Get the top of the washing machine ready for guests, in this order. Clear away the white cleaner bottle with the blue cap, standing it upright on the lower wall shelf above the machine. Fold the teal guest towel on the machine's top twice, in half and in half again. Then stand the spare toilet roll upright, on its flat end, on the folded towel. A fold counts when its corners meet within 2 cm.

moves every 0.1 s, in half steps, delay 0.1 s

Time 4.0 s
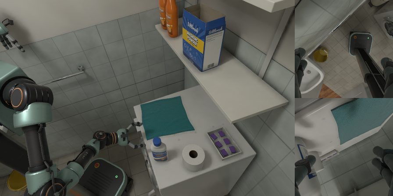C547 R459709373582549531488462592100t500441646i512558647m488558647e392643287 L292601471500600500587500451126t500575645i512426647m488426647e233530420

R499504460480524478500
R503504459478522478500
R510504459476522477500
R514504460474520476500
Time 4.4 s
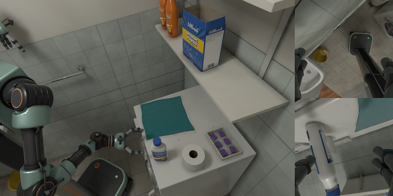C547 R459710363593536507500480598100t500441646i512558647m488558647e376651295 L292601471500600500587500451126t500575645i512426647m488426647e233530420

R514504465474518476500
R514502467476516479500
R512502472481512483500
R511500480484510486500
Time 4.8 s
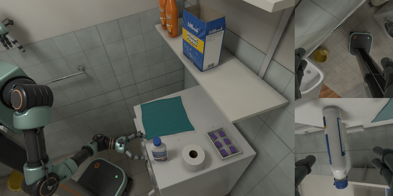C547 R462710356597522492509495599100t500441646i512558647m488558647e375655300 L292601471500600500587500451126t500575645i512426647m488426647e233530420

R506500489
hold
hold
R503500497t500502500
R518502496t500506500i500495500m500495500
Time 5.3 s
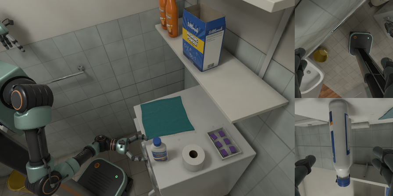C547 R463710354598517488512500599100t500441646i512558647m488558647e375657302 L292601471500600500587500451126t500575645i512426647m488426647e233530420

R536506493
R549510492500502500500i500495500m500495500
R556510492i500495500m500495500
R553508493i500495500m500495500
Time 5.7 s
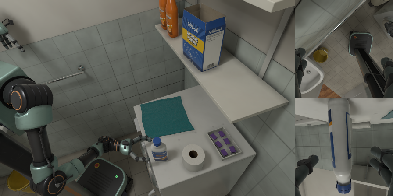C547 R469711353598517488512500599090t500446646i512553647m488553647e382657302 L292601471500600500587500451126t500575645i512426647m488426647e233530420

R547508493t500502500i500495500m500495500
R536506493t500503500i500495500m500495500
R527504495t500504500i500495500m500495500
R516500497t500504500i500495500m500495500
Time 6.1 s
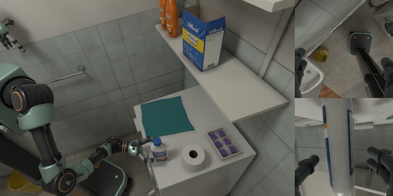C547 R479713352598517487513500599083t500448646i512548647m488548647e391657302 L293601471500600500587500451126t500575645i512426647m488426647e233530420

Rt500504500i500495500m500495500
R500500500t500503500i500495500m500495500
Rt500503500i500495500m500495500
Rt500504500i500495500m500495500
